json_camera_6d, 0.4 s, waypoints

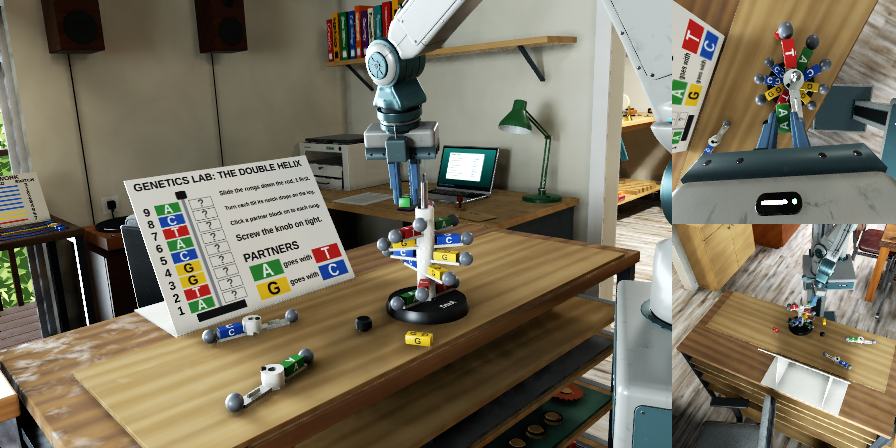R 117 -47 960, 13 88 45, 95 3 -33, 17. Camera 401, -6 -97 -22
{"arm": {"position": [0.117, -0.047, 0.960], "rotation": [0.300, -0.466, 0.832, 0.945, 0.028, -0.326], "gripper": 0.017}}

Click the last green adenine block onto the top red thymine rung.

{"arm": {"position": [0.143, -0.050, 0.965], "rotation": [0.214, -0.467, 0.858, 0.970, 0.001, -0.242], "gripper": 0.000}}
